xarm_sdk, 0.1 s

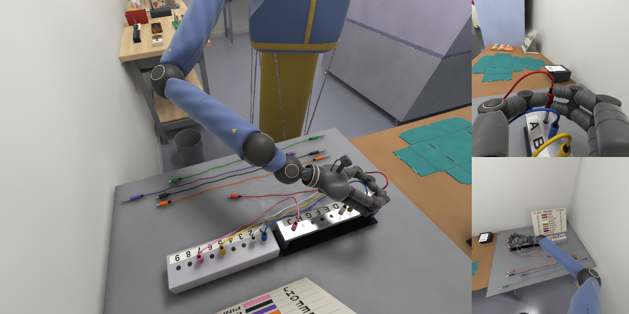R 769 259 139, -4 96 -26, 99 7 9, 5, tips 0 -15 159, 15 13 160, -15 12 161. Base. Camera 1154 -40 652, -66 -17 -73, -19 98 -5
arm.set_servo_cartesian([769.0, 258.7, 139.1, 162.1, -73.9, 111.1])
arm.set_gripper_position(28)
arm.move_thumb(0.0, -15.2, 158.9)
arm.move_index(15.2, 12.7, 160.0)
arm.move_middle(-15.2, 11.8, 160.7)
base.move(0.0, 0.0, 0.0)

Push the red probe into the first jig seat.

arm.set_servo_cartesian([768.9, 258.8, 135.1, 162.1, -73.9, 111.1])
arm.set_gripper_position(0)
arm.move_thumb(0.0, -12.2, 157.6)
arm.move_index(15.2, 11.4, 159.5)
arm.move_middle(-15.2, 8.0, 159.4)
